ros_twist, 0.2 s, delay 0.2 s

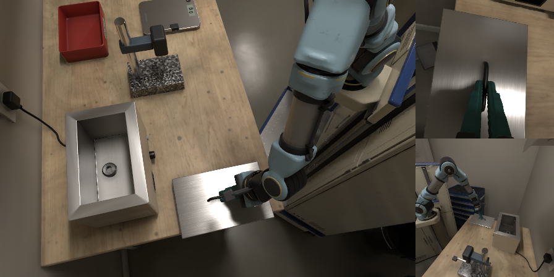R 650 -250 44, 19 -38 -90, -70 -70 14, 7. Camera 812 -225 800, -35 -19 -92, -53 85 3

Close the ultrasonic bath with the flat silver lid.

twist: {linear: {x: -0.014, y: 0.022, z: 0.215}, angular: {x: 0.01, y: 0.00, z: 0.60}}
gripper: {position: 0.000}
